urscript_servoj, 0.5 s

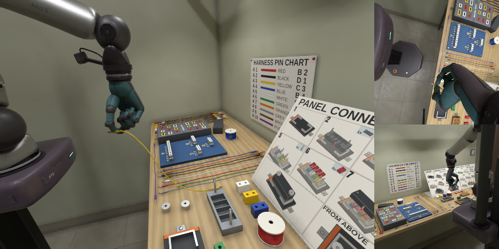R joints 15 6 10 113 -1 67 -69, 353 -55 248, -34 -54 -77, 28 72 -63, 0, tips 17 39 106, 20 55 106, 6 46 63, -10 43 56, -22 42 51. Torso joints 663. Base. Camera 482 -495 405, 13 93 -35, 98 -18 -12
servoj([0.2548, 0.1106, 0.1703, 1.9643, -0.0237, 1.1672, -1.2001])
rq_move(255)
set_thumb([0.017, 0.039, 0.106])
set_index([0.020, 0.055, 0.106])
set_middle([0.006, 0.046, 0.063])
set_ring([-0.010, 0.043, 0.056])
set_little([-0.022, 0.042, 0.051])
set_torso([0.663])
set_base([0.000, 0.000, 0.0000])

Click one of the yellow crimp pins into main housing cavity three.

servoj([-0.0750, 0.2113, 0.2901, 1.9627, -0.4026, 1.0286, -0.3051])
set_thumb([0.020, 0.047, 0.101])
set_index([0.021, 0.048, 0.102])
set_middle([0.006, 0.046, 0.062])
set_ring([-0.011, 0.043, 0.056])
